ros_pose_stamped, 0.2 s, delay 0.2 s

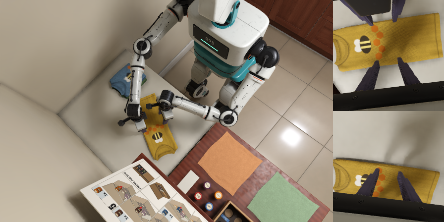R 614 -72 67, 5 -2 -100, -42 -91 0, 54. L 501 -19 66, 19 -9 -98, -42 -91 0, 54. Base. Camera 677 375 1348, -16 -30 -94, -69 72 -11
right_pose: {position: {x: 0.6142, y: -0.0717, z: 0.0673}, orientation: {x: 0.977, y: -0.214, z: 0.026, w: 0.007}}
right_gripper: {position: 0.0543}
left_pose: {position: {x: 0.5007, y: -0.0185, z: 0.0662}, orientation: {x: 0.972, y: -0.212, z: 0.101, w: 0.024}}
left_gripper: {position: 0.0537}
base: {forward: 0.0000, left: 0.0000, turn_left: 0.000}

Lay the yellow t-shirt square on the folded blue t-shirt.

right_pose: {position: {x: 0.6160, y: -0.0724, z: 0.0424}, orientation: {x: 0.977, y: -0.214, z: 0.026, w: 0.007}}
left_pose: {position: {x: 0.4993, y: -0.0176, z: 0.0441}, orientation: {x: 0.972, y: -0.213, z: 0.101, w: 0.024}}
